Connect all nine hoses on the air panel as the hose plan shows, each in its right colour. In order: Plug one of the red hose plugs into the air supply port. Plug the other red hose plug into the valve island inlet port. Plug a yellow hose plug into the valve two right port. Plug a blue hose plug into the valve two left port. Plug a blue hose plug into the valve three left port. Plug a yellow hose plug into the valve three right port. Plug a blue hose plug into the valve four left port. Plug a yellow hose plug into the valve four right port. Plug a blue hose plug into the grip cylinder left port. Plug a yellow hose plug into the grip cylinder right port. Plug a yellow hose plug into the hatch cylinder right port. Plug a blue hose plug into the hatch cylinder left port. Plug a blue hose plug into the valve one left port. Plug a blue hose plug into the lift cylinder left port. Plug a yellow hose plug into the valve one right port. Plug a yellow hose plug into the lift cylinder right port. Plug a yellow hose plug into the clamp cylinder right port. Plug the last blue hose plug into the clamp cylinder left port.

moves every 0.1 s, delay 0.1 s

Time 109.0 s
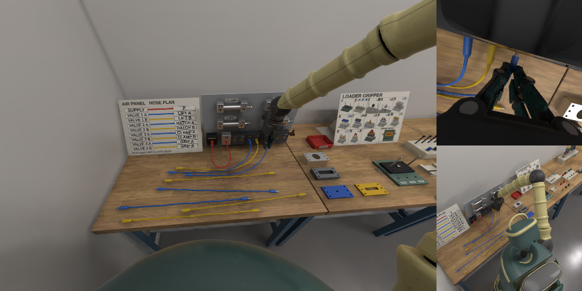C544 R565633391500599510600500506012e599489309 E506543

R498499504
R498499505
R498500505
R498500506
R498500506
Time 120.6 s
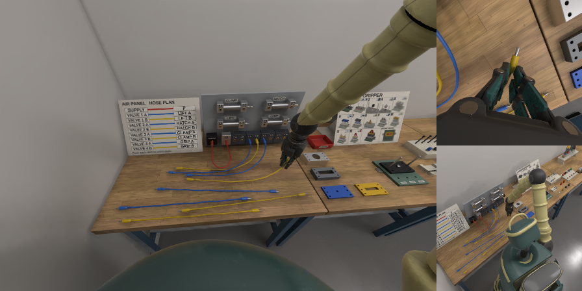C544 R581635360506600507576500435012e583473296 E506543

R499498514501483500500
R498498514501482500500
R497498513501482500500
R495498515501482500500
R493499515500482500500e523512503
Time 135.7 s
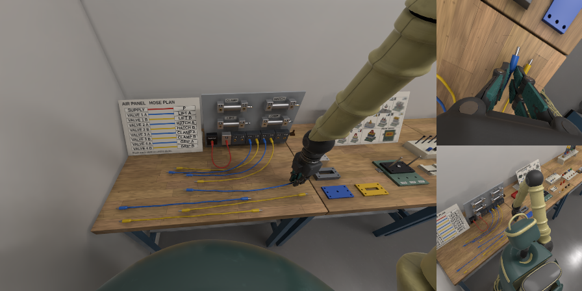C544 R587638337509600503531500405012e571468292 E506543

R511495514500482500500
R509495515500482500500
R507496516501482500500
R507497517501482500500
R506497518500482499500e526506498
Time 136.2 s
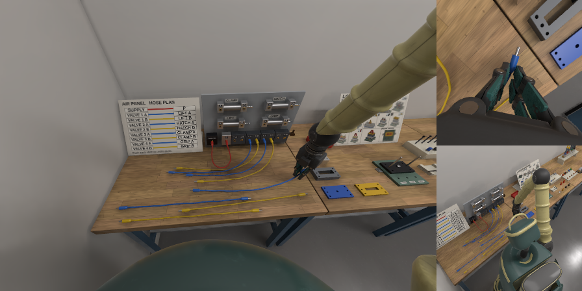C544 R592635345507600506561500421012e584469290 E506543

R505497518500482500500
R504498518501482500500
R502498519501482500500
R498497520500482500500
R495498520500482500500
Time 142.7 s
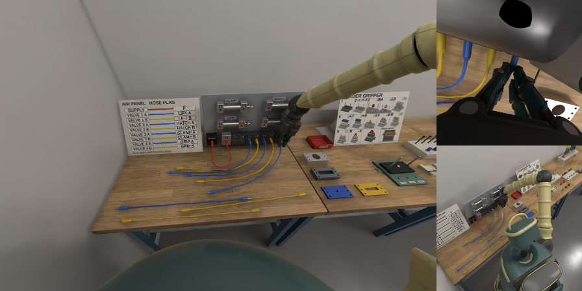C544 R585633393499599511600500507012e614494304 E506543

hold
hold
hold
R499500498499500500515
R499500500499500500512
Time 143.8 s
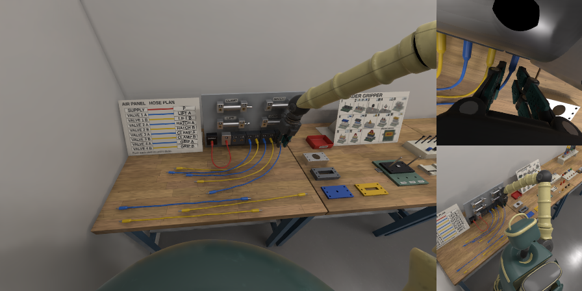C544 R585633393499599511600500507024e614494304 E506543

R500492496
R500486494
R500480493
R500478492e507490483
R500485494500500500500
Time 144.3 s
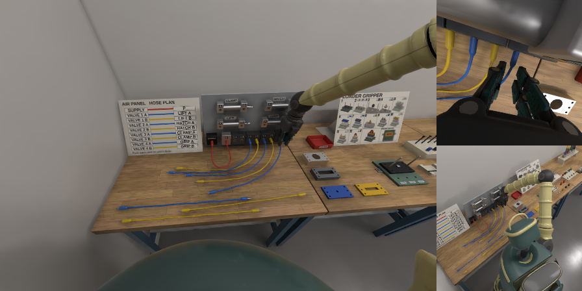C544 R585628391499599511600500507024e615490300 E506543

hold
hold
hold
R500500496500503500500
R501500491500508500500
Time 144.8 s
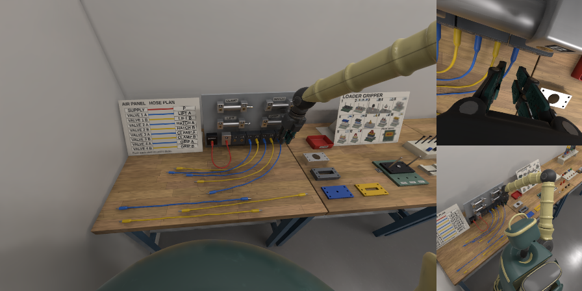C544 R585624390499599511600500507024e616489296 E506543

R501501487499511500500
R501501484499514500500
R502502481499516500500
R502502479499517500500
R501502478498517501500
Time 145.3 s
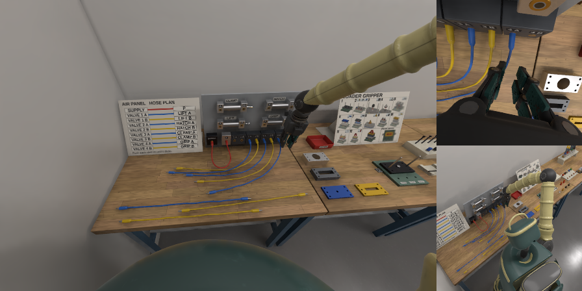C544 R586625382501599510599500485024e610483294 E506543

R501502478498517501500
R502503477498517500500e486489494
R500503477498517500500
R500503477498517500500
R500504475499518500500
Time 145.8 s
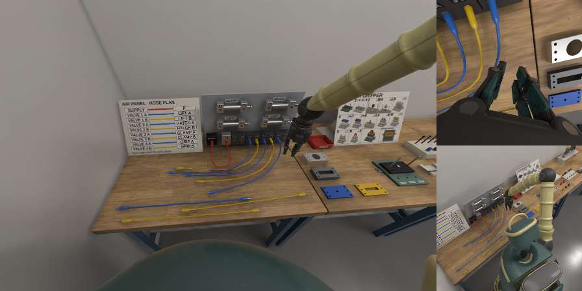C544 R587626370503600507589501454024e602477291 E506543

R500504475499518500500
R500503475499517500500
R500504475500517500500
R500505474500517500500e483492495
R499506473499517500500
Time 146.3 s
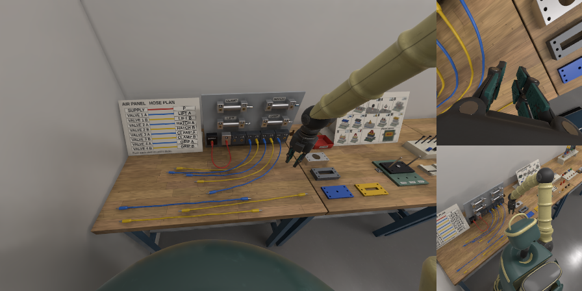C544 R587629357504600505568500427024e591471288 E506543

R499506472499517500500
R499507472500517500500
R499507472500517500500
R499507472500517500500
R499507472499517500500
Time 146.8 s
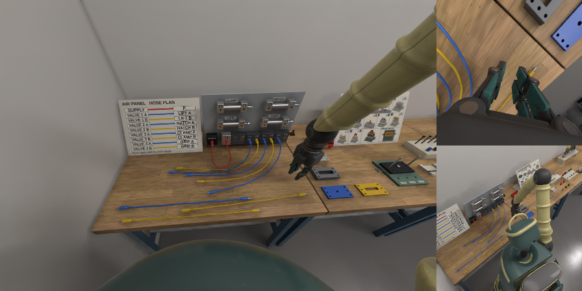C544 R587632341505600503541501409024e581467286 E506543

R499507473499516500500
R499506476500513500500
R499505482500510500500
R499504487499507500500
R500502494
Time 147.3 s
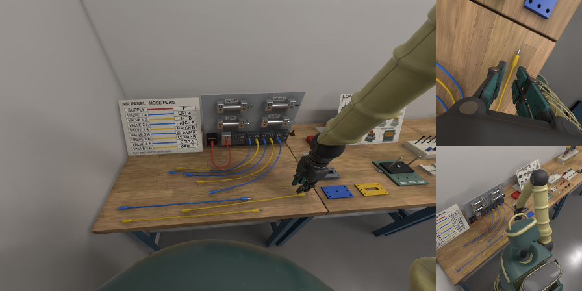C544 R586636329506600502517501401024e574465286 E506543

R500500498500501500500
hold
R499500500
hold
hold
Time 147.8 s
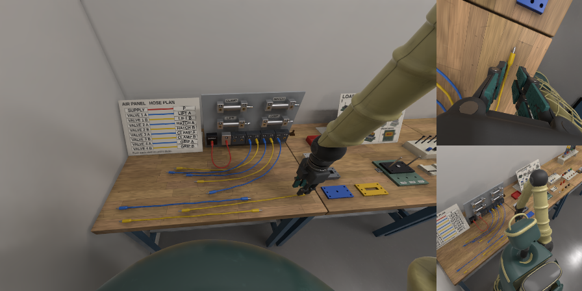C544 R586636327506600501512500401024e574465287 E506543

R500503500
R500507500
R500511500
R500513500
R500515500
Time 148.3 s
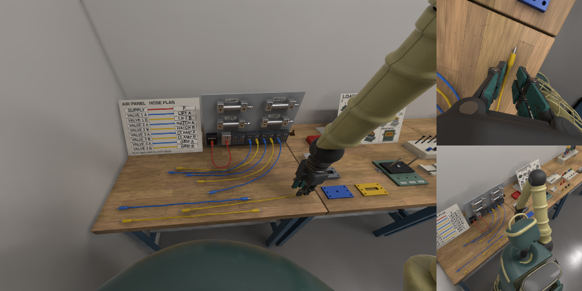C544 R586639327506600501512500401024e574467290 E506543

R500514500500501500500
R499510500
R499506500
hold
R500501500
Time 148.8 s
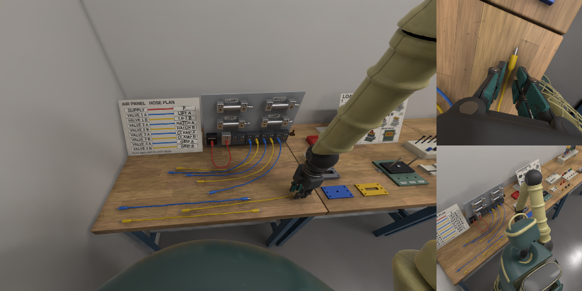C544 R586646327506600501511500401024e573472297 E506543

hold
hold
hold
R500502500
R500504500
R500505500
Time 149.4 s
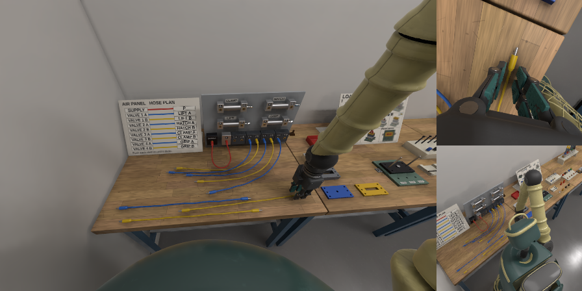C544 R586647327506600501511500401024e574472298 E506543

R499504500
R499503499
R499503499
R500503500
R500503500
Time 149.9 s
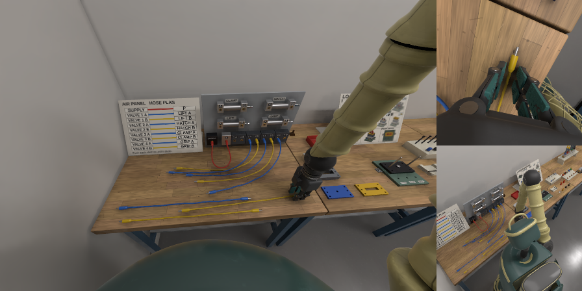C544 R586649327506600501512500401024e573474300 E506543

hold
hold
hold
R499500500500500500492
R499501500500500500476
hold
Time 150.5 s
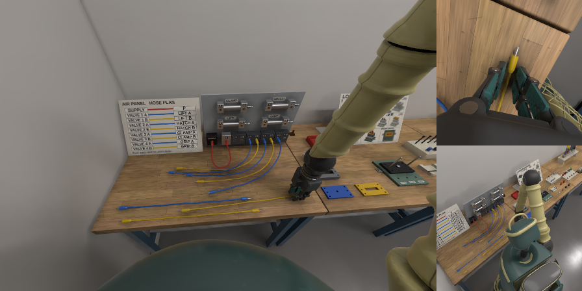C544 R586650327506600501511500401017e573475301 E506543

hold
hold
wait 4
R506493500
R512484499e513488480
R519475499
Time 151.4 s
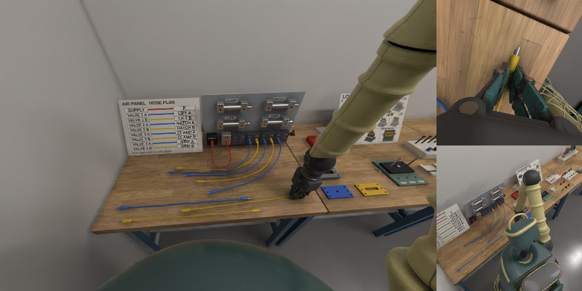C544 R587649326506600501512500401012e574474300 E506543

R525471499
R530470500
R534470501e522486462
R537470502
R538471502500501499500
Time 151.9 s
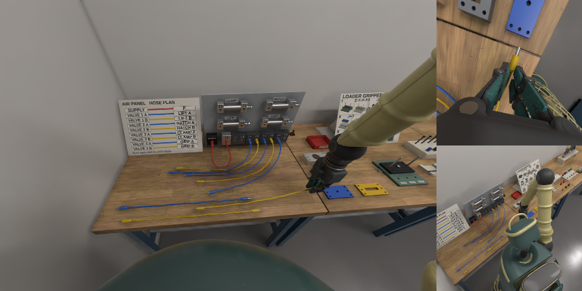C544 R601633326505600501512500401012e586465280 E506543

R539473503e520493469
R539475503
R540476503
R541477503499498499500
R541478504e522502478
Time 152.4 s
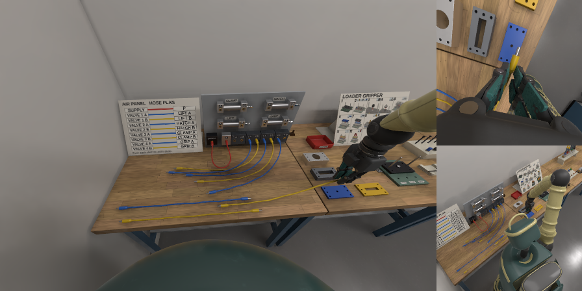C544 R622619327505600501511501401012e598462263 E506543

R541479505500498499500
R542481505500498499500
R541482505500498500500
R538485505500498500500
R534487505500498499500e510504497
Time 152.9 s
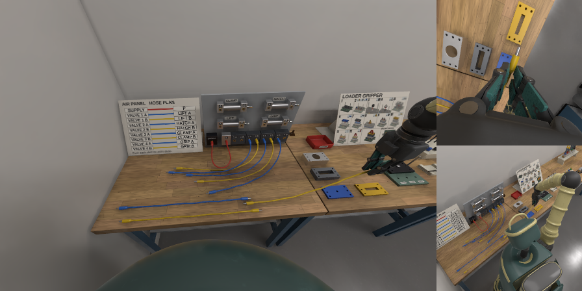C544 R645608329505600501515500401012e610464251 E506543

R526491504e499501505
R516494503500499499500
R507496502
R503498500
hold
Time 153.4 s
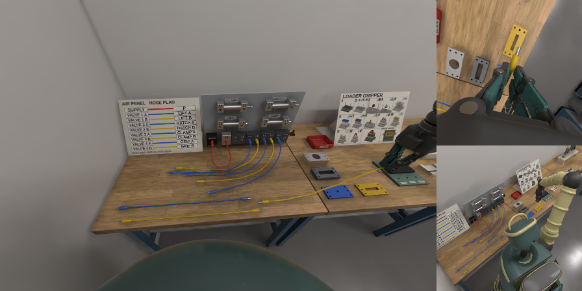C544 R658603331506600501517500402012e613465251 E506543

hold
hold
hold
hold
R499499500
hold
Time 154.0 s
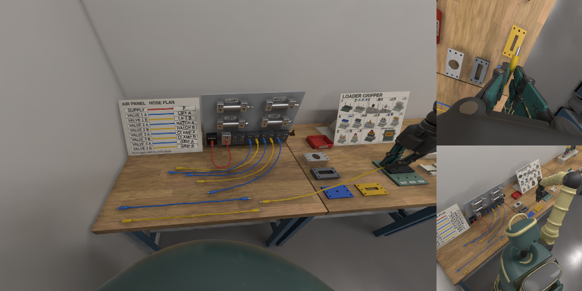C544 R658604331506600501517500402012e613465251 E506543

hold
hold
R498500510500496500500
R496500521500492499500
R494501531500489499500
R491502537501486499500
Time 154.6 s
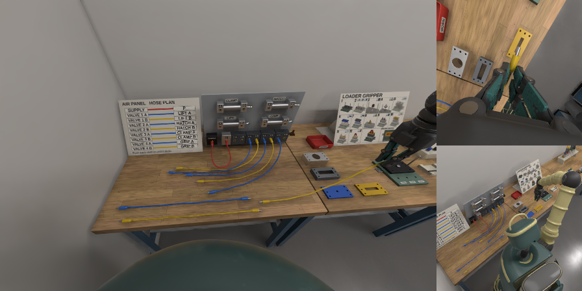C544 R657604337507600501525499403012e614466254 E506543

R488503539501484499500
R486503539501483499500
R483504536502482499500e509510516
R481505532502482499500
R479506530501483499500
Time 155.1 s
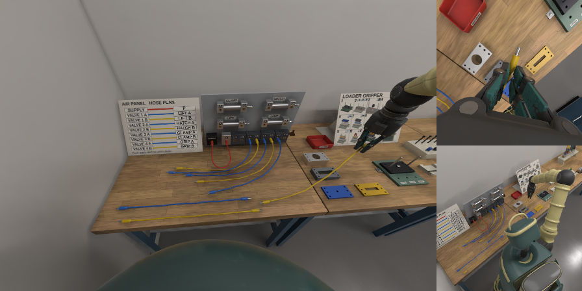C544 R650606358508600504554500416012e617472265 E506543

R475509530501483500500e507512517
R472512529501482500500
R471514525500482500500
R469515521500482500500
R468515518501483501500e506511515
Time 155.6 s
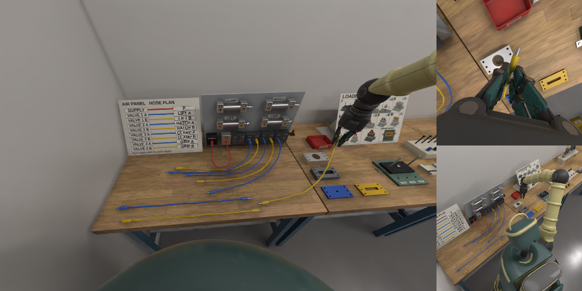C544 R636612373506600507579499438012e619478276 E506543

R468515512501483501500
R468515508500482501500
R467515506500482500500
R467515505500483500500e501508510
R466515504501483500500
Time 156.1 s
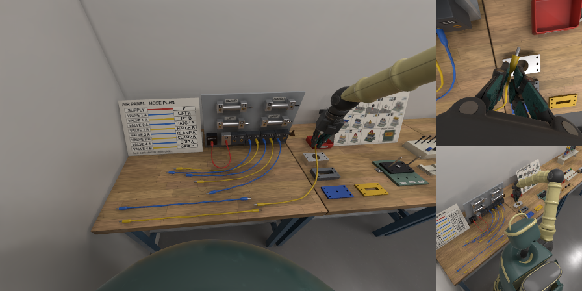C544 R618621379504600508595499468012e619482284 E506543

R466516503501483501500
R463519505500482501500
R463520507501483500500
R470518508501486500500e497511518
R478513510501489501500
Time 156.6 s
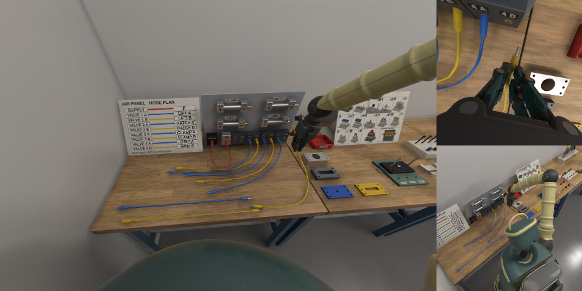C544 R601630382501600510600499497012e617487293 E506543

R489507513501494501500
R497502515
R499499511
R499499505
hold
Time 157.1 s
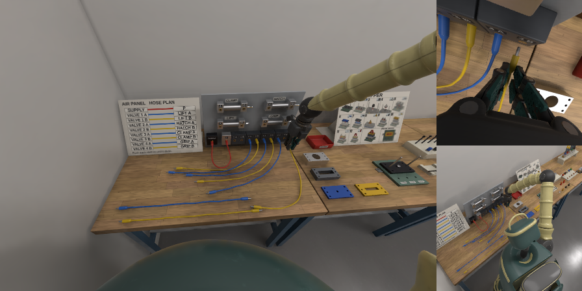C544 R595633388499599511600500507012e617492299 E506543

hold
hold
R501499501
R502499503
R502499504
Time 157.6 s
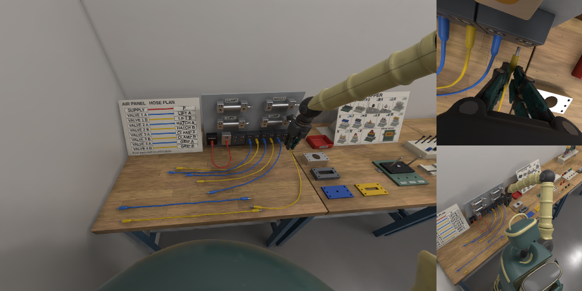C544 R595633389499599511600500507012e617492299 E506543

R501499503
R500499502
R500500502
R500500502
R500500502
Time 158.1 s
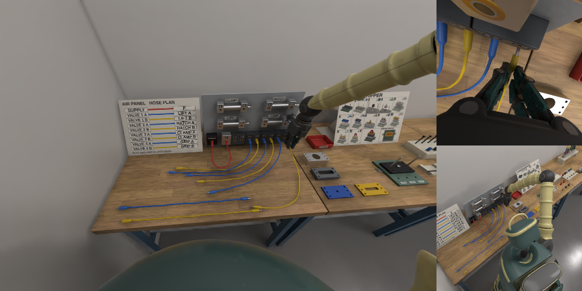C544 R596633391499599511600500507012e617492300 E506543

R500500503
R500500503
R500500503
hold
R501499502
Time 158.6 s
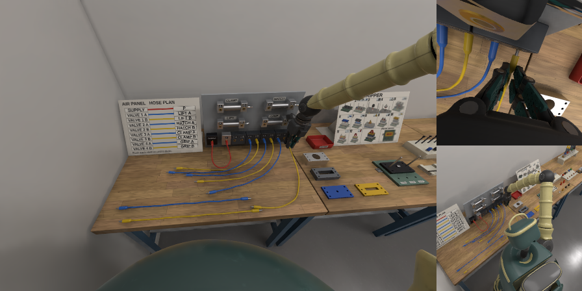C544 R596633392499599511600500507012e617493301 E506543

hold
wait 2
R500500502
R500500503
hold
R500500503
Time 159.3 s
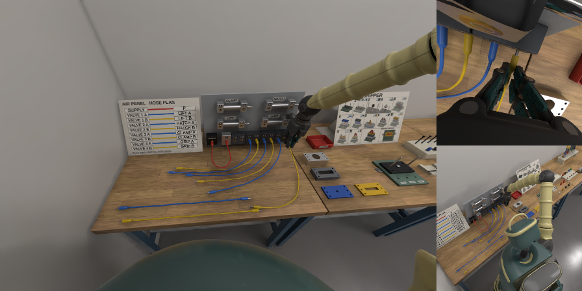C544 R596633392499599511600500507012e617493301 E506543

R500500503
R500499503
R500499504
hold
R500500505
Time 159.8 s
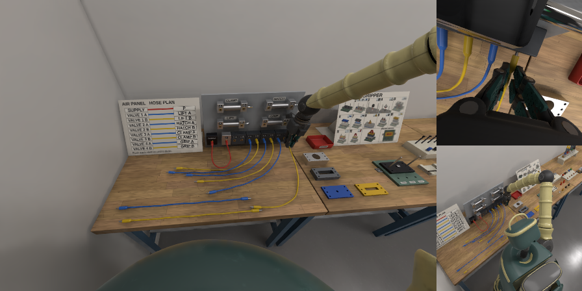C544 R595633393499599510600500507012e617494302 E506543

R500500505
R500500505
R500500506
R500500506
R500500507
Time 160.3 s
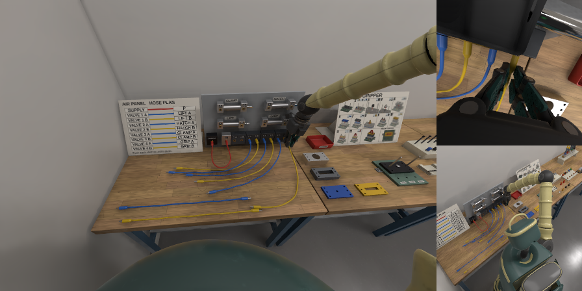C544 R595633394499599510600500507012e617494302 E506543

R500500507
R500500507
hold
R500500506
hold
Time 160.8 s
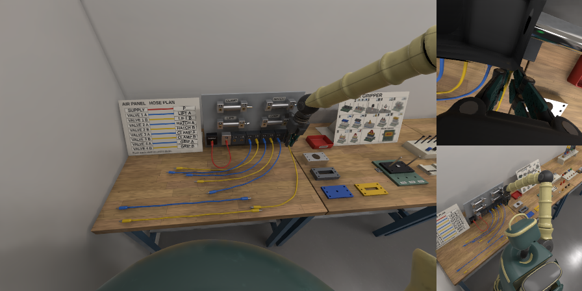C544 R595633395499600510600500507012e617495303 E506543

hold
R500500503
R500500500
R501500498
R501500497
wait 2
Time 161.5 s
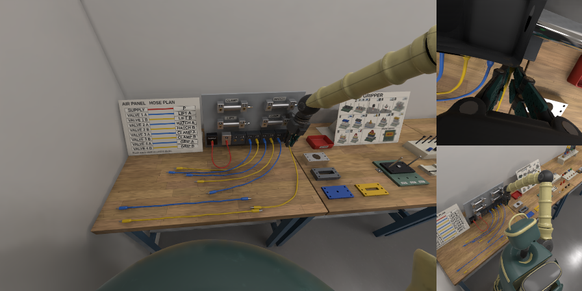C544 R596633394499599511600500507012e617494302 E506543

hold
R501499499500500500514
R501499500500500500512
R499500500
hold
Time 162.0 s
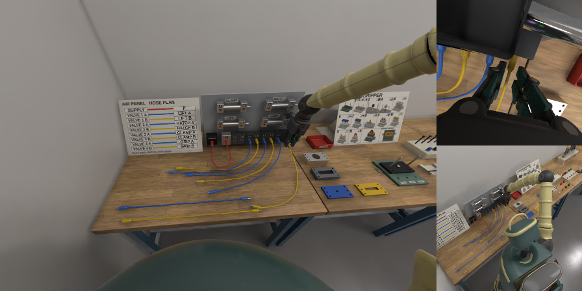C544 R596633394499599511600501507024e617494302 E506543

R499500500
R500499500
R500498499
R500496499
R500491497e503496494
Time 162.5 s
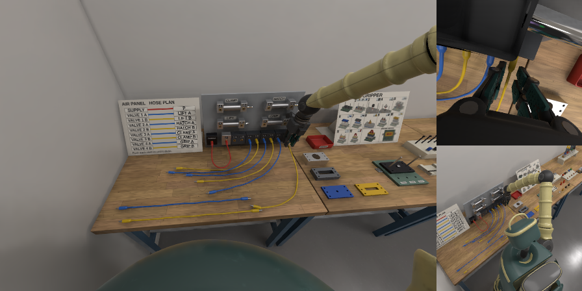C544 R596633394499599511600500507024e617494302 E506543

R500486495
R500481492
R500479491
R499485494
hold
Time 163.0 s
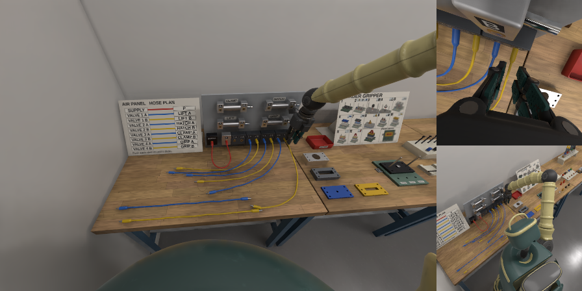C544 R596625391499599511600500507024e618489296 E506543

hold
hold
R493499492499497499500e501499497
R485499484499493499500
R478499477499489500500
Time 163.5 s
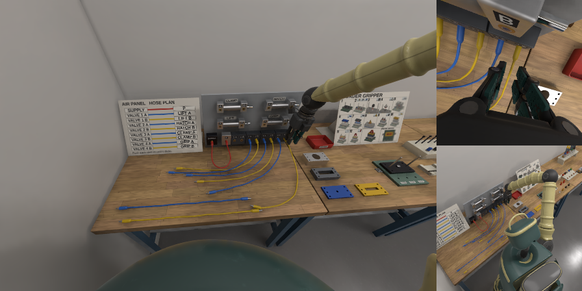C544 R594624388499599510599500511024e618488294 E506543

R474499473499486500500
R471499469499484499500
R467499467499483499500
R466499469498483500500
R467500471498483500500e502498495
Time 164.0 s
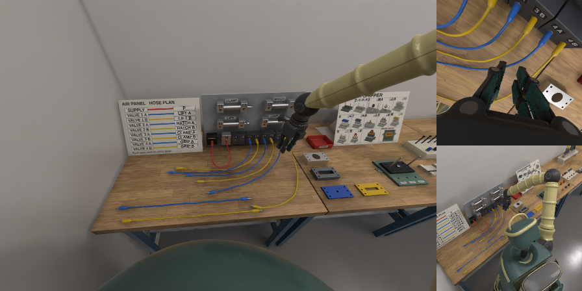C544 R578623373498600509592499538024e616483289 E506543

R468501473498483500500
R467500475498482500500
R466500477499482500500
R467501478499483500500
R467502480499483500500
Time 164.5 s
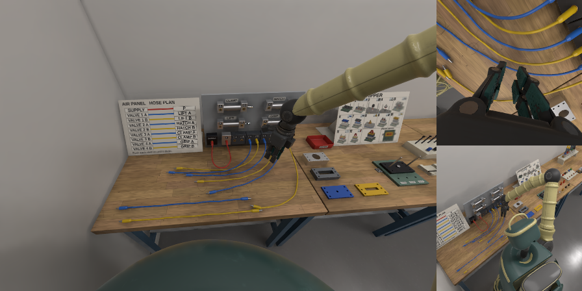C544 R560624359496600505575499566024e614481288 E506543

R467502481499483501500e496502507
R467503481500483501500
R468504481500483501500
R467505481500482500500
R466506482499482500500e490504514
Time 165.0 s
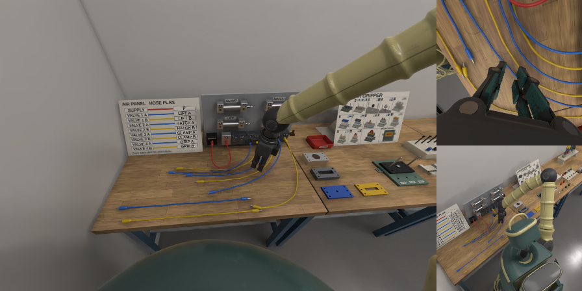C544 R542626348495600503550499587024e608480292 E506543

R467506483499483501500
R468507484500483501500
R468507485500483501500
R467507487500483500500
R468508488500483500500e483508519
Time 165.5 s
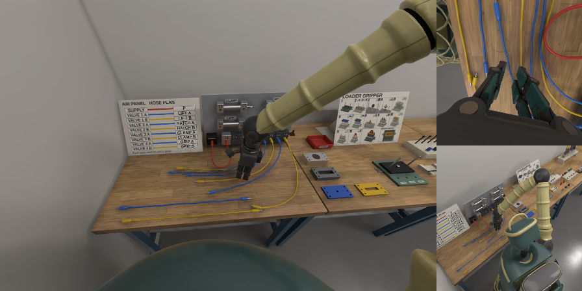C544 R524629340494600501519500598024e599482300 E506543

R468509488500483501500
R468508490500483501500
R468508491499483501500
R470508493499484500500
R475508496500486500500
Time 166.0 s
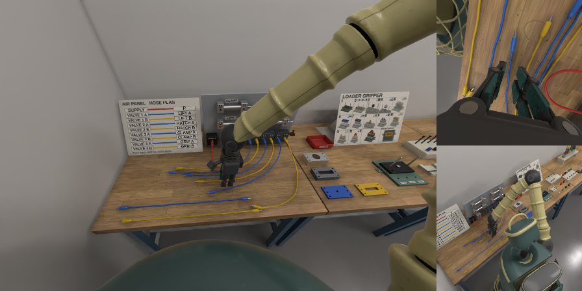C544 R507634334494600499486500599024e588486310 E506543

R482507497500490501500
R487504498500494501500
R494502499500497501500
hold
R500500500
